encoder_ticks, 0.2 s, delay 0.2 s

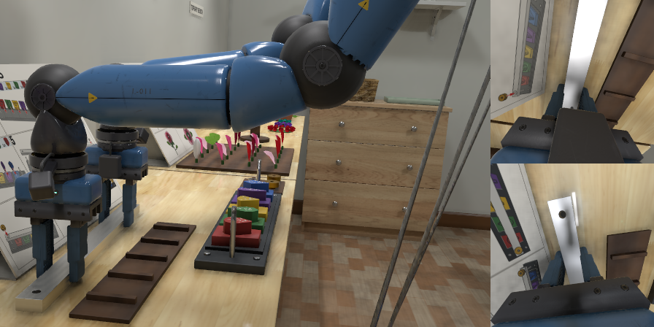R joints -20 32 49 0 -81 -72, 579 -30 736, 0 0 -100, -100 -4 0, 32. L joints -1 23 65 0 -87 -86, 568 206 737, 0 0 -100, -100 -5 0, 32. Torso joints 669. Camera 264 846 1016, 11 -98 -19, -99 -12 5
1817,2413,2605,2050,1126,1227,32,2036,2304,2784,2050,1053,1067,32,669

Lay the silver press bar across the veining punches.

1817,2380,2723,2050,1042,1227,24,2029,2288,2875,2050,980,1074,24,669
